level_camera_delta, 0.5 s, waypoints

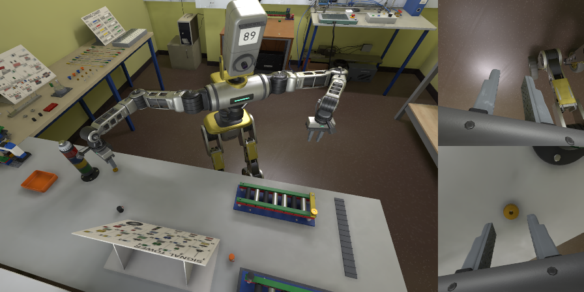R -584 818 634, 0 100 0, -80 0 60, 43. L 437 738 695, 0 100 0, -100 0 10, 30. Base. Camera 1665, -3 74 67, 100 4 0

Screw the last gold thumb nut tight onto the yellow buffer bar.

R500550500 L500500500 B500500500
